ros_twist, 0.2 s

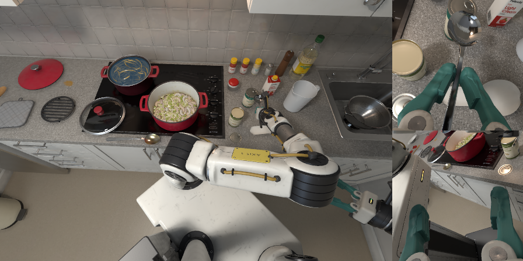R 321 -142 1252, -11 94 -32, 95 0 -32, 72. L 512 192 1089, 53 52 -67, 70 -71 1, 5. Camera -14 46 1764, 31 35 -89, 74 -67 0

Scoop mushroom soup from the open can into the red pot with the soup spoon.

right_twist: {linear: {x: 0.000, y: 0.000, z: 0.000}, angular: {x: 0.00, y: 0.00, z: 0.00}}
right_gripper: {position: 0.072}
left_twist: {linear: {x: -0.115, y: 0.000, z: 0.059}, angular: {x: 0.00, y: 0.00, z: 0.00}}
left_gripper: {position: 0.000}
